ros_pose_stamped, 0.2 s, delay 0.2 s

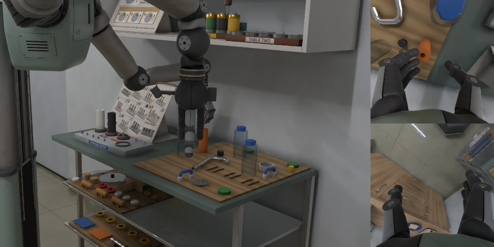R 468 -301 321, 0 0 -100, 0 100 0, 126, tips 0 -75 145, 23 74 147, 0 74 147, -23 74 147. L 484 640 163, -2 -1 -100, -87 49 2, 53, tips 0 36 145, 23 -34 146, 0 -35 147, -23 -34 146. Base. Camera 492 -1334 614, -4 97 -23, 100 4 2
right_pose: {position: {x: 0.4680, y: -0.3011, z: 0.3208}, orientation: {x: 0.000, y: -1.000, z: 0.001, w: 0.001}}
right_gripper: {position: 0.1261}
right_thumb: {thumb_x: 0.0000, thumb_y: -0.0753, thumb_z: 0.1451}
right_index: {index_x: 0.0230, index_y: 0.0737, index_z: 0.1467}
right_middle: {middle_x: 0.0000, middle_y: 0.0737, middle_z: 0.1467}
right_ring: {ring_x: -0.0230, ring_y: 0.0737, ring_z: 0.1467}
left_pose: {position: {x: 0.4842, y: 0.6402, z: 0.1627}, orientation: {x: 0.503, y: -0.864, z: -0.003, w: 0.011}}
left_gripper: {position: 0.0532}
left_thumb: {thumb_x: 0.0000, thumb_y: 0.0360, thumb_z: 0.1446}
left_index: {index_x: 0.0230, index_y: -0.0345, index_z: 0.1465}
left_middle: {middle_x: 0.0000, middle_y: -0.0349, middle_z: 0.1465}
left_ring: {ring_x: -0.0230, ring_y: -0.0343, ring_z: 0.1463}
base: {forward: 0.0000, left: 0.0000, turn_left: 0.000}

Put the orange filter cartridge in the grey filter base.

right_pose: {position: {x: 0.4678, y: -0.3008, z: 0.3210}, orientation: {x: 0.000, y: -1.000, z: 0.001, w: 0.001}}
right_index: {index_x: 0.0230, index_y: 0.0736, index_z: 0.1468}
right_middle: {middle_x: 0.0000, middle_y: 0.0736, middle_z: 0.1468}
right_ring: {ring_x: -0.0230, ring_y: 0.0736, ring_z: 0.1468}
left_pose: {position: {x: 0.5045, y: 0.6278, z: 0.1512}, orientation: {x: 0.492, y: -0.871, z: -0.001, w: -0.002}}
left_gripper: {position: 0.0539}
left_thumb: {thumb_x: 0.0000, thumb_y: 0.0365, thumb_z: 0.1446}
left_index: {index_x: 0.0230, index_y: -0.0341, index_z: 0.1465}
left_middle: {middle_x: 0.0000, middle_y: -0.0354, middle_z: 0.1465}
left_ring: {ring_x: -0.0230, ring_y: -0.0339, ring_z: 0.1464}
base: {forward: -0.0001, left: -0.0001, turn_left: 0.000}
